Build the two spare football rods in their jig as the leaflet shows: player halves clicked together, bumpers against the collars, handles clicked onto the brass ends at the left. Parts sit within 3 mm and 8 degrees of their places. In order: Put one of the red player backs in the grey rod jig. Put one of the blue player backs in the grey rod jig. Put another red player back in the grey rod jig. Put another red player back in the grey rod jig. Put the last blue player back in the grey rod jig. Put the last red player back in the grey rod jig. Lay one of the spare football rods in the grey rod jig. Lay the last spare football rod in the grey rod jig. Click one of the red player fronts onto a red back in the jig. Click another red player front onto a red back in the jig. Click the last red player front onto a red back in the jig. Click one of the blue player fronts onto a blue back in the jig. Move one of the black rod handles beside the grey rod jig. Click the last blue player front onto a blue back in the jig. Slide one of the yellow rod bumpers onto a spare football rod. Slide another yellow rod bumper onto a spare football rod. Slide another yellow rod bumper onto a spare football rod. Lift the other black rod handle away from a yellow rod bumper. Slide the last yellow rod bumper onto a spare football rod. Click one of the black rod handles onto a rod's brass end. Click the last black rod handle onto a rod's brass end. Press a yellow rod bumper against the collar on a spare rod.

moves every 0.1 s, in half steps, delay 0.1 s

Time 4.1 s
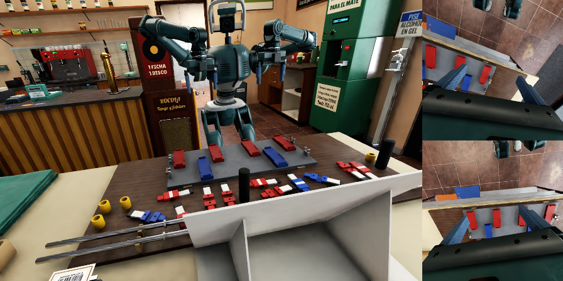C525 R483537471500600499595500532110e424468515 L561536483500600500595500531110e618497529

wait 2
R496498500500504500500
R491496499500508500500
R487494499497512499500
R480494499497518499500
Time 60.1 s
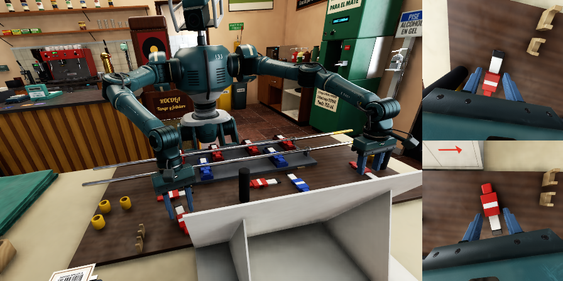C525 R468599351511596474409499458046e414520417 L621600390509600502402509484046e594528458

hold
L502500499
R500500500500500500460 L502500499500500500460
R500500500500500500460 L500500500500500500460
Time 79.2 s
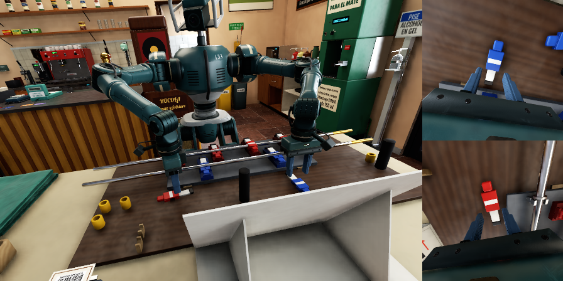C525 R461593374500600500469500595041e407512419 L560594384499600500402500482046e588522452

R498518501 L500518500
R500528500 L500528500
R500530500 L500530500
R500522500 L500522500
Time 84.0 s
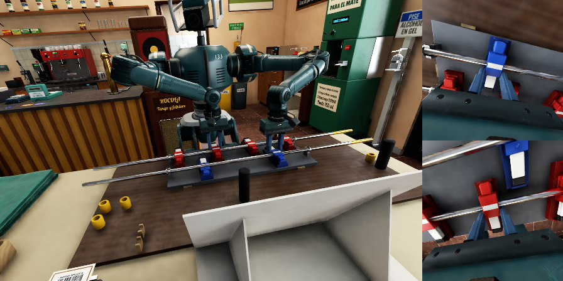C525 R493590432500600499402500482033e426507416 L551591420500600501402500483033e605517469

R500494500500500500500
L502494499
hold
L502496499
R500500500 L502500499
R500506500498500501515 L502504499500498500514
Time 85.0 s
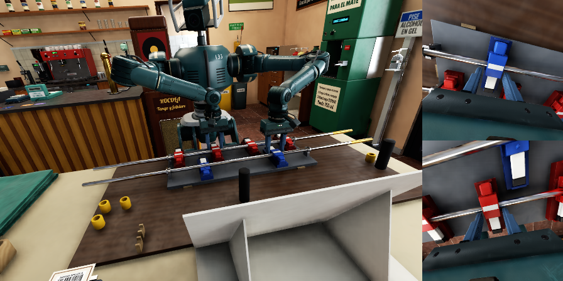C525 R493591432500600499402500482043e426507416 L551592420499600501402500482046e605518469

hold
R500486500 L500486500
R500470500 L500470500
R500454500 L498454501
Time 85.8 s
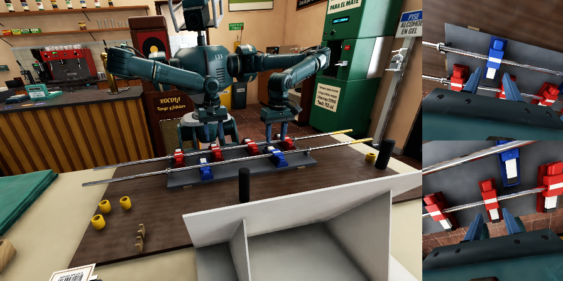C525 R493579432500600499402500482043e424500418 L551579420500600501402500482046e605513471

L500496500
R500500500
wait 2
B499495500
B499487500
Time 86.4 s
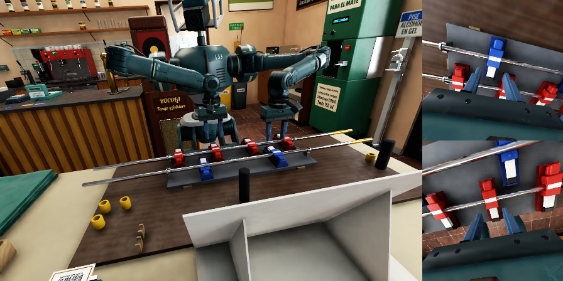C525 R493578432500600499402500482043e423500418 L551579420499600501402500482046e605513471

B499479500
B499475500
B499475500
B500480500
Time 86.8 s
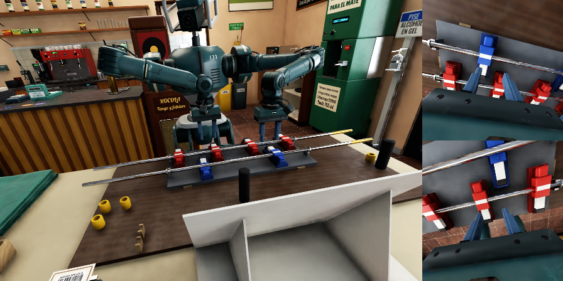C525 R484578431500600499402500482043e413500416 L542579419500600501402500482046e595513469

B500489500
hold
hold
hold
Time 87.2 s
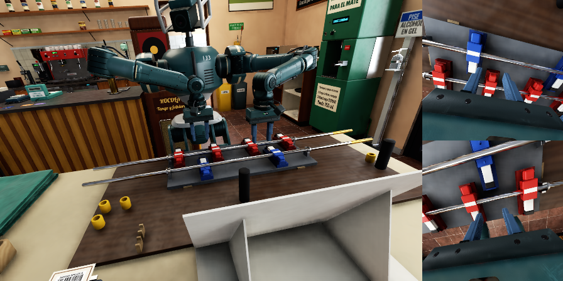C525 R480578430500600499402500482043e410500416 L538579418500600501402500482046e592513469

hold
hold
hold
R495482498 L499486498500502500504
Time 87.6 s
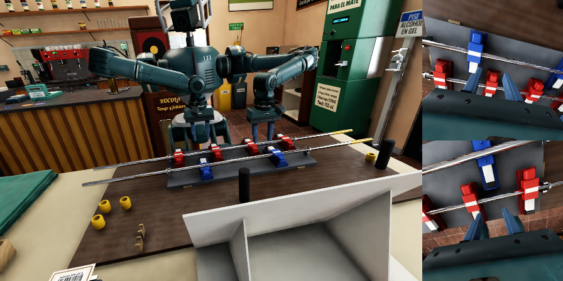C525 R480578430500600499402500482043e411500416 L538579418500600501402500482046e592513469

R485466493 L495470491500506500500
R447464477 L482464462500520500500
R408472460 L467468429500538500500
R385486449 L454480404500554500500
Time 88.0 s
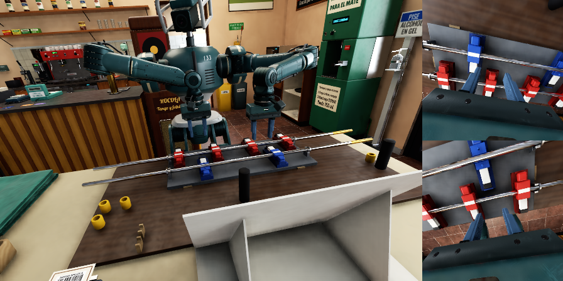C525 R473572427500600499402500482043e397497419 L536573412499600501400500493050e588511463

R380498447 L451490397500566500500
R393510454e397512545 L450498395498570501500
R416518465 L451500397497570499500
R449524478 L453502396497568499500
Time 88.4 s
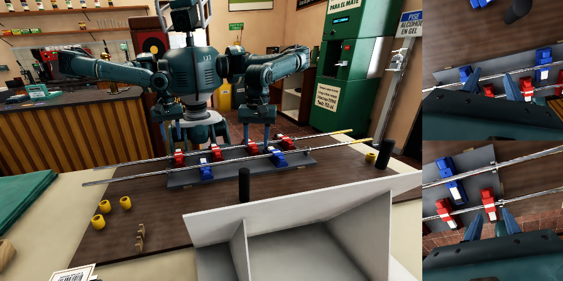C525 R448572416500600499402500482043e374500428 L525571390500600501408499540050e569511447

R479526491 L454502400498560501500
R495516498 L461506414498546501500
L468508431497532499500
L479512456497518499500
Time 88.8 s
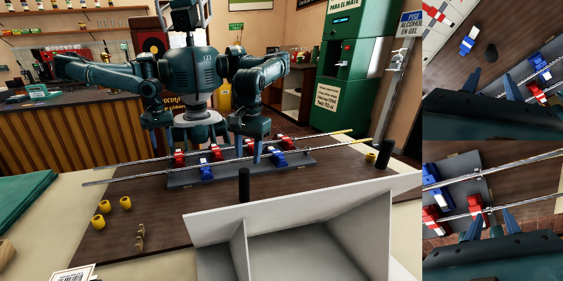C525 R444576414500600499402500482043e373502429 L516571370500600501431499573050e546514437

L492516479
L501512491
hold
hold
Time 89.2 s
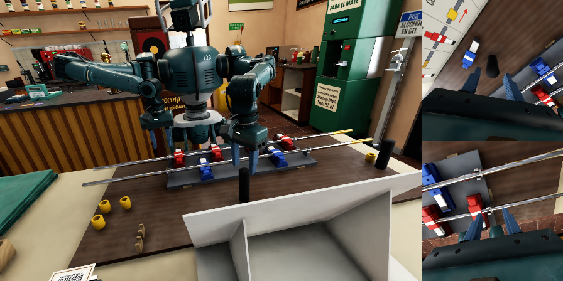C525 R444576414500600499402499482043e373502429 L514574366500600501435500576050e541516436

hold
hold
hold
L500510500
L500520500
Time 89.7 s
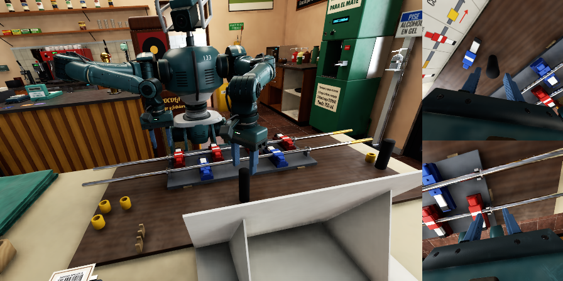C525 R444576414500600499402500482043e373502429 L514574366500600500435500576050e541516436

L500528500
L500530500
L500524500
L500516500
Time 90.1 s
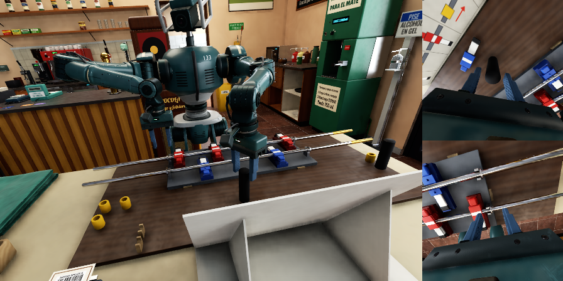C525 R444576414500600499402500482043e373502429 L514580366500600500435500576050e540519436

hold
hold
L500500500500500500460
L500500500500500500460
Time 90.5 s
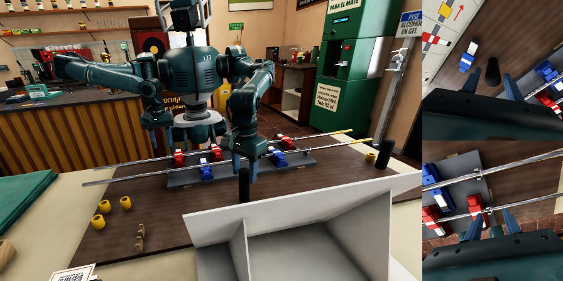C525 R444576414500600499402500482043e373502429 L514581366500600500435500576046e540519436

L500500500500500500460
L498500501500500500463
hold
hold
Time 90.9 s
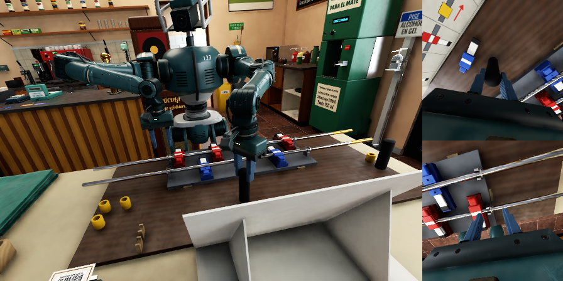C525 R444576414500600499402500482043e373502429 L514581366500600500435500576031e540519436

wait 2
L503486507
L509476518
L520478537
L525488550
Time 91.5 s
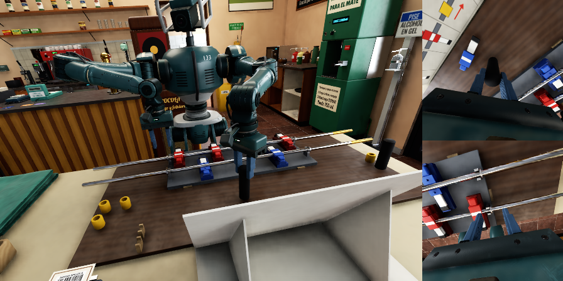C525 R444576414500600499402500482043e373502429 L515578369500600500435500576031e549517438

L520504537
L508516516
L500516504
L500506500
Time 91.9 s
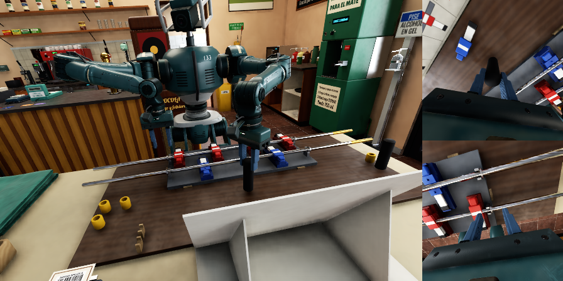C525 R444576414500600499402500482043e373502429 L518579375500600500435500576031e556517440

hold
hold
L500502500
L500504500
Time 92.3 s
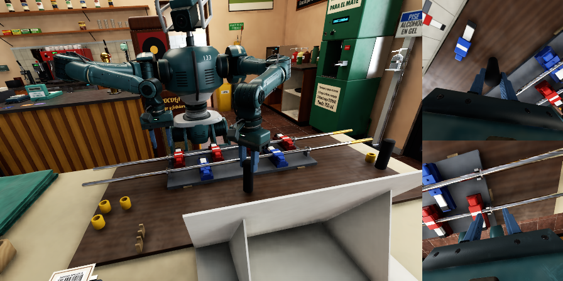C525 R444576414500600499402500482043e373502429 L518580375500600500435500576031e556517440

L500506500
L500506500
L500504500
hold
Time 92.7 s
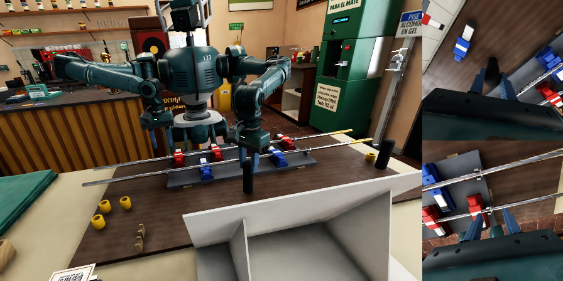C525 R444576414500600499402500482043e373502429 L518581375500600500435500576031e556518440

hold
L500500500500500500519
hold
hold
hold
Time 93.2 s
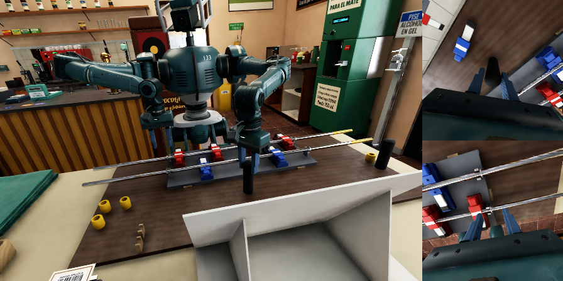C525 R444576414500600499402500482043e373502429 L518581375500600500435500576044e556518440

hold
hold
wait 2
L500482500500504500500
L500464500500510500500
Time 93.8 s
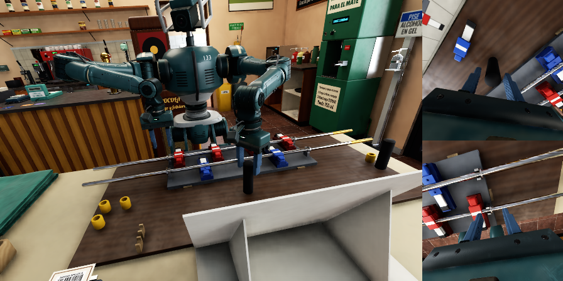C525 R444576414500600499402500482043e373502429 L518580375500600500436500577050e556517440

L500456500500528500500
L500464500500544500500
L500484500500534500500
L500502500500514500500
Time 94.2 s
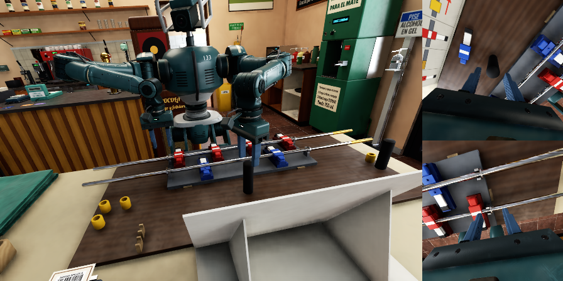C525 R444576414500600499402500482043e373502429 L518573375500600500456500590050e556514440

L500508500
hold
hold
hold
L500510500
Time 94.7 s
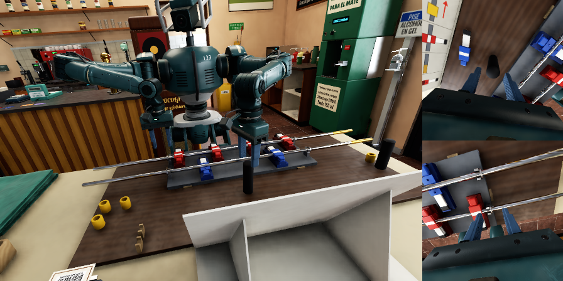C525 R444576414500600499402500482043e373502429 L518574375500600500457500590050e556515440

L498520501
L498528501
L498530501
L500524500
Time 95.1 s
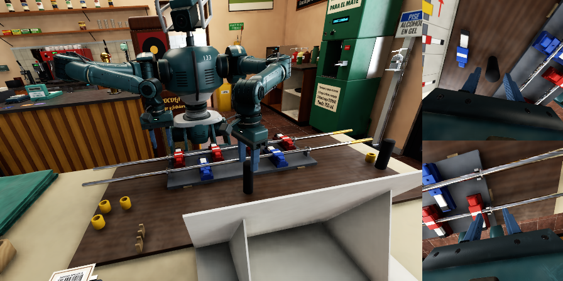C525 R444576414500600499402500482043e373502429 L518579375500600500457500590050e556517440

L500516500
L500506500
hold
L500500500500500500460
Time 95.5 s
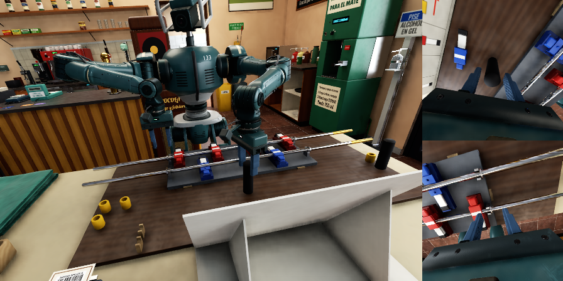C525 R444576414500600499402500482043e373502429 L518581375500600500457500590050e556518440

L500500500500500500460
L500500500500500500460
L500500500500500500462
hold
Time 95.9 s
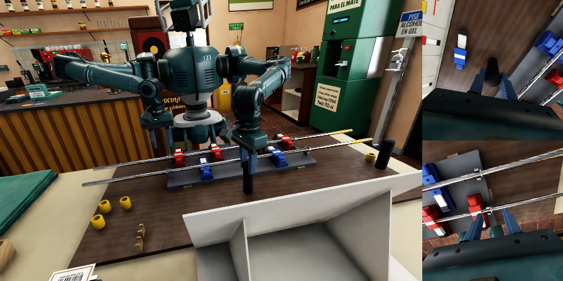C525 R444576414500600499402500482043e373502429 L518581375500600500457500590031e556518440

hold
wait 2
L503488507
L509478518
L517478534
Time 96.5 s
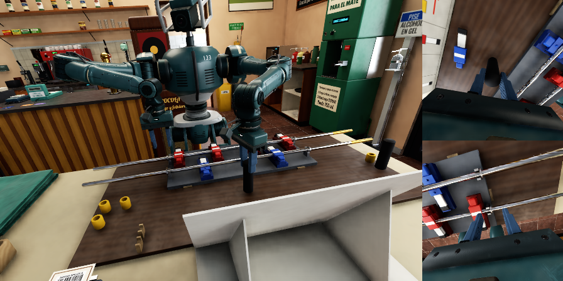C525 R444576414500600499402500482043e373502429 L519579377500600500457500590031e558517441

L521488544
L514504533
L505516513
hold
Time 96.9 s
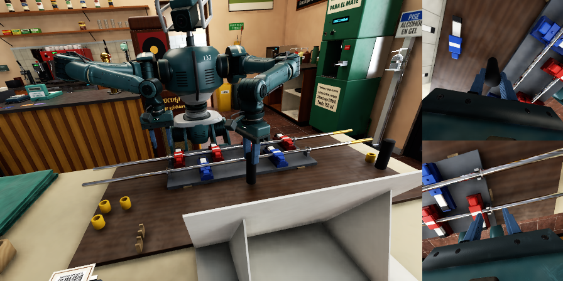C525 R444576414500600499402500482043e373502429 L522579384500600500457500590031e565516444

hold
L500500500
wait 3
L500502500
L499506498
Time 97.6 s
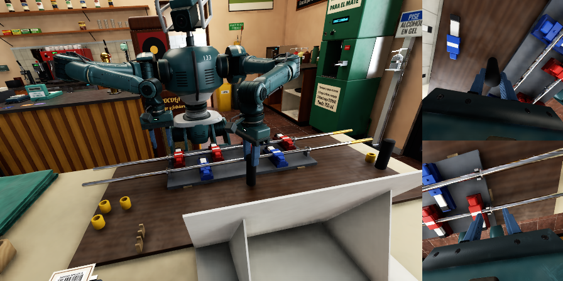C525 R444576414500600499402500482043e373502429 L522580384500600500457500590031e565517444

L499508498
L498506501
hold
L500502500
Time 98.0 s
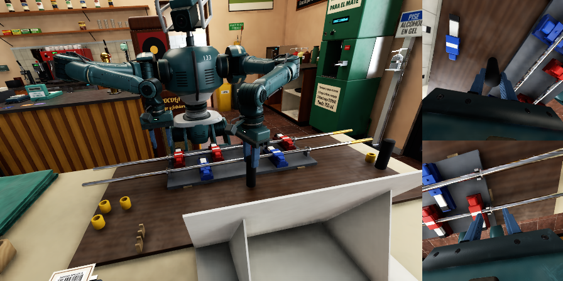C525 R444576414500600499402500482043e373502429 L521581383500600500457500590031e565517444

hold
hold
L500502500500500500519
hold
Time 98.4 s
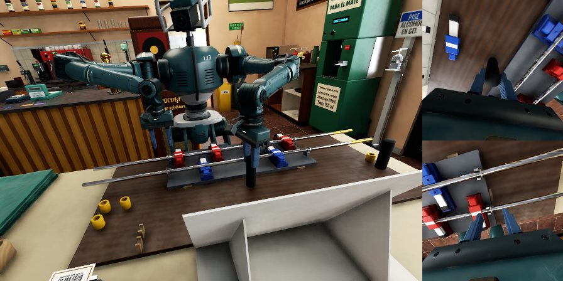C525 R444576414500600499402500482043e373502429 L521581383500600500457500590031e565518444

hold
hold
hold
hold
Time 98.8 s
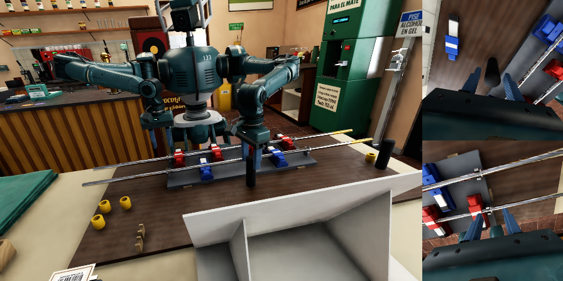C525 R444576414500600499402500482043e373502429 L521581383500600500457500590050e565518444

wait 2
L500482500500504500500
L500464500500512500500
L500456500500530500500
L501462502500544500500
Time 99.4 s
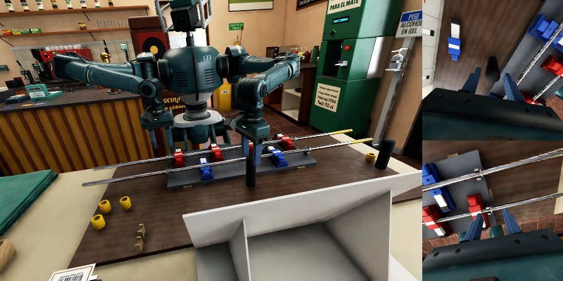C525 R444576414500600499402500482043e373502429 L521575383500600500467500594050e565515444

L500482500500532500500
L501504502500512500500
L501508502500504500500
hold
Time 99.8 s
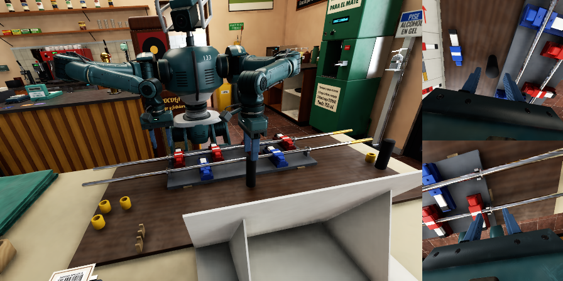C525 R444576414500600499402500482043e373502429 L522574384500600500482500598050e566514445

hold
L499510498
L499520498
L499528498
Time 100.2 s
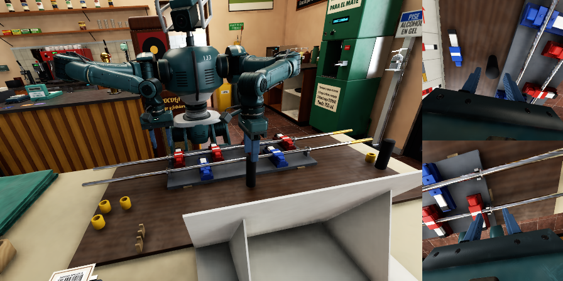C525 R444576414500600499402500482043e373502429 L522576384500600500482500598050e566515444

L501530497
L500524500
L500516500
hold
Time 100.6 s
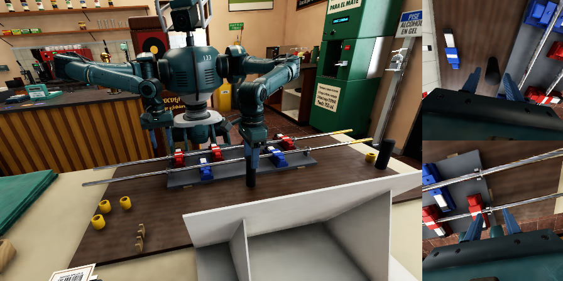C525 R444576414500600499402500482043e373502429 L522581383500600500482500598050e565518444

hold
L500500500500500500460
L500500500500500500460
L500500500500500500460
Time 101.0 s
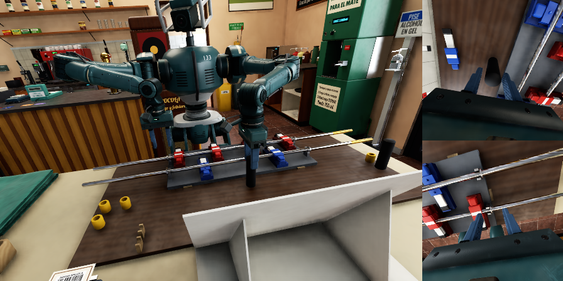C525 R444576414500600499402500482043e373502429 L522581383500600500482500598035e565518444

L500500500500500500465
hold
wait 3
L509488501
L521476505
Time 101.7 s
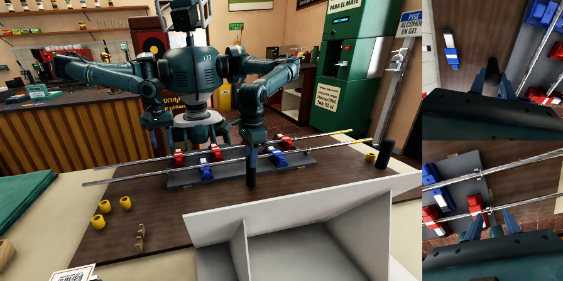C525 R444576414500600499402500482043e373502429 L522580383500600500482500598030e566517444

L540476509e528480517
L554488512
L540506509
L517518504
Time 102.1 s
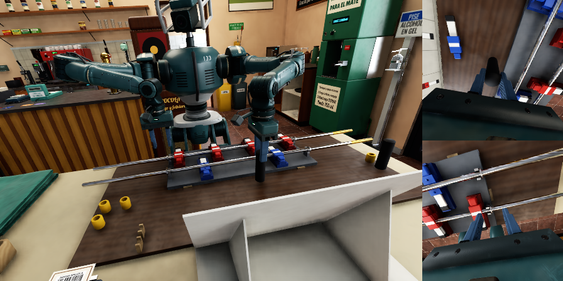C525 R444576414500600499402500482043e372502429 L531578385500600500482500598030e572515448

L503516501
hold
hold
L500502500
L500504500
